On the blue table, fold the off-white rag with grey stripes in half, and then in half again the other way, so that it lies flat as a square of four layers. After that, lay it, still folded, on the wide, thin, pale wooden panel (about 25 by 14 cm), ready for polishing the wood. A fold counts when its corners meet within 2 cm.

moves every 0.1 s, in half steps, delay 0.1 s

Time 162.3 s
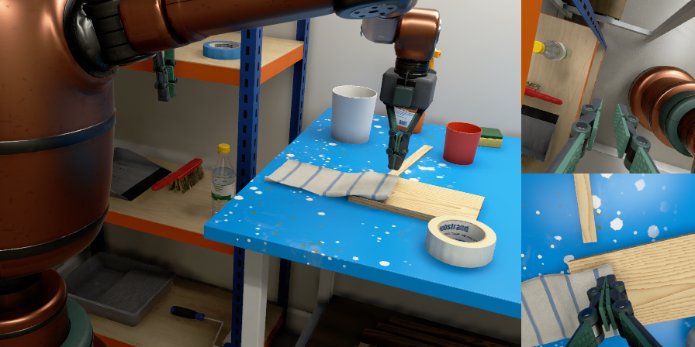C524 R573612528496600502591504458000e535517453 L450596580506600503465505406020e368494603

R487492467
hold
R497498495499500502500
hold
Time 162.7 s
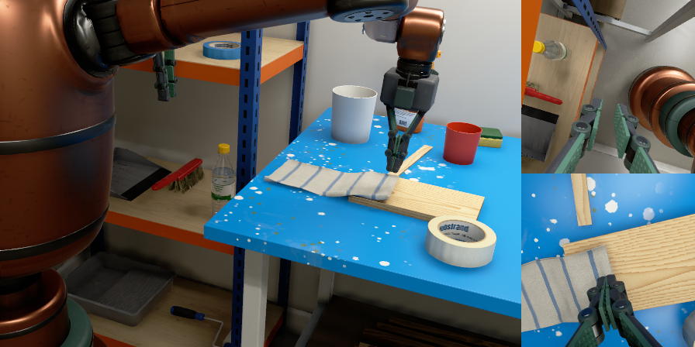C524 R571611525495600502591505458000e533517448 L450596580506600503465505406020e368494604

hold
hold
R500514500500500500536
R502528499
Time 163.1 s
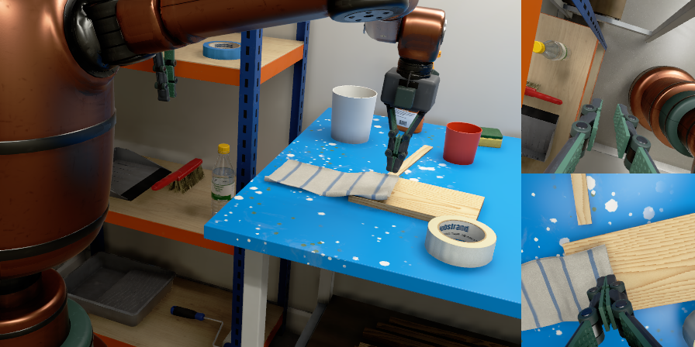C524 R571612525495600502591506458000e533517449 L450596580506600503465505406020e368494603

R503536497
R503532497
R501522498
R498510499
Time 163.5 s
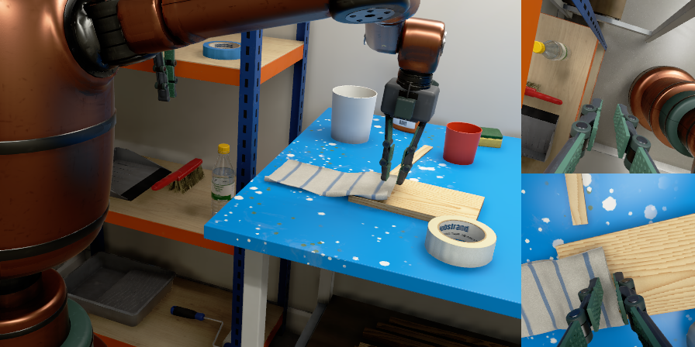C524 R572617524494600502591506458028e534517450 L450596580506600503465505406020e368494603

hold
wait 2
R498500499
R498504499
R498508499
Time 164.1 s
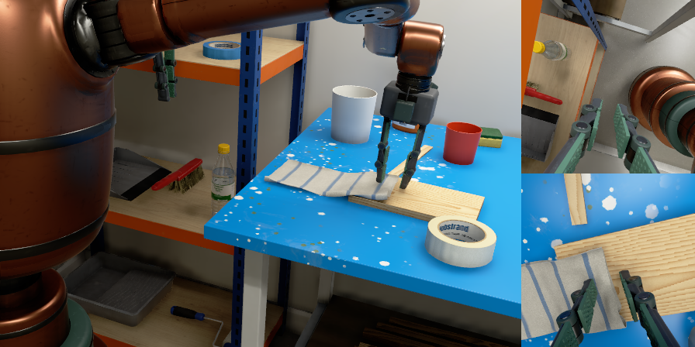C524 R572618524495600502591506458036e534517450 L450596580506600503465505406020e368494603

R500510500
R500508500
R499508502
R498508501
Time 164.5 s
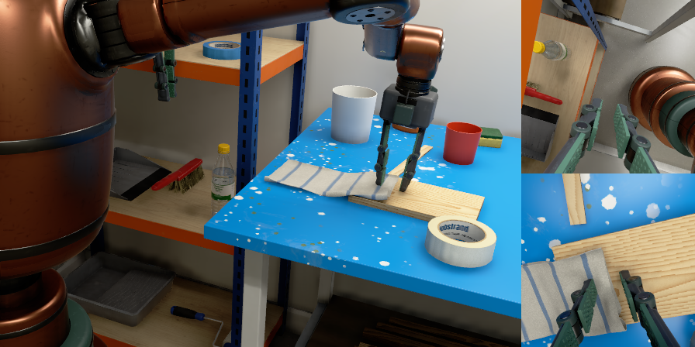C524 R572620524495600502591506458036e535518451 L450596580506600503465505406020e368494603

R498508499
R498506499
hold
hold
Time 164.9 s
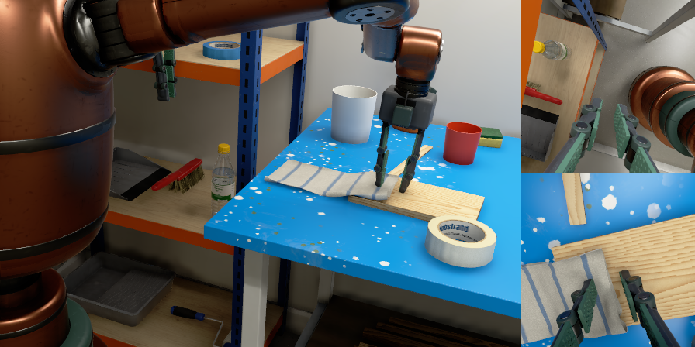C524 R572620524495600502591505458036e535518451 L450596580506600503465505406020e368494603

R498508499499500502464
hold
hold
hold
hold
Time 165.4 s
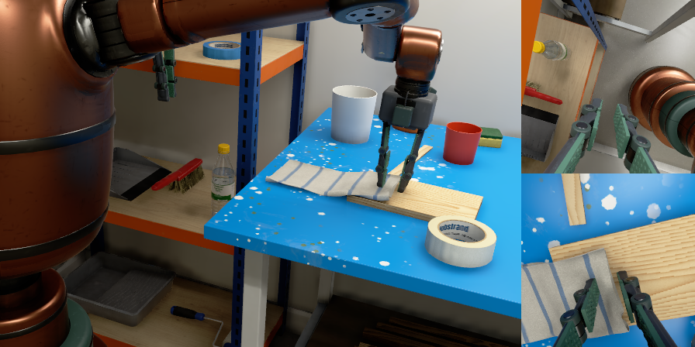C524 R572620524495600502591505458022e535518452 L450596580506600503465505406020e368494603

hold
hold
hold
hold
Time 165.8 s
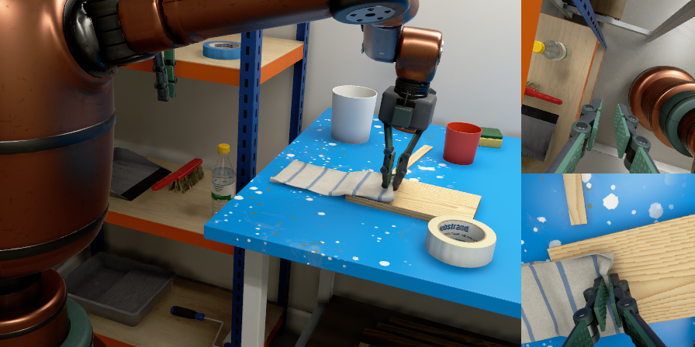C524 R571620524494600502591506458003e535518452 L450596580506600503465505406020e368494603

hold
hold
R501504498
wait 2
R486482504497502491500
R471460512492502483500
